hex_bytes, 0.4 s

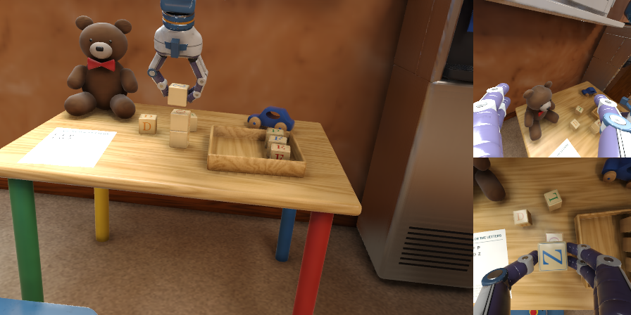R -105 202 868, 0 94 33, 100 1 -3, 35, tips 0 -26 145, 12 27 146, -12 27 146. L -397 -38 966, 57 37 74, 81 -10 -58, 126, tips 0 75 145, 12 -74 147, -12 -74 147. Camera 333, 4 37 93, 100 -10 0

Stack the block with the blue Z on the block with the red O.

89B82E8E67C679282AD70800800800800800800800800800800800800800800800000800800800800800800800800800
